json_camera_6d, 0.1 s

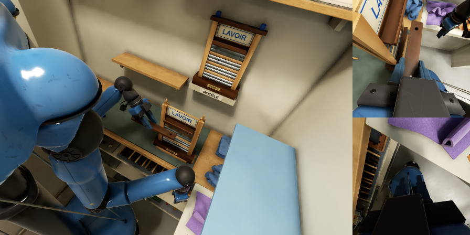R -1 373 762, -15 70 70, 21 72 -67, 26. L -119 33 791, 48 78 41, -43 61 -66, 33. Base. Camera 1696, 15 -70 -70
{"right": {"position": [-0.001, 0.373, 0.762], "rotation": [0.966, -0.041, 0.254, 0.206, 0.716, -0.667], "gripper": 0.026}, "left": {"position": [-0.119, 0.033, 0.791], "rotation": [0.766, -0.146, -0.626, -0.426, 0.614, -0.665], "gripper": 0.033}, "base": [0.000, 0.000, 0.000]}

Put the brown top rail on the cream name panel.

{"right": {"position": [-0.001, 0.373, 0.761], "rotation": [0.966, -0.041, 0.254, 0.206, 0.717, -0.666], "gripper": 0.026}, "left": {"position": [-0.085, 0.017, 0.758], "rotation": [0.769, -0.150, -0.621, -0.418, 0.617, -0.667], "gripper": 0.001}, "base": [0.000, 0.000, 0.000]}
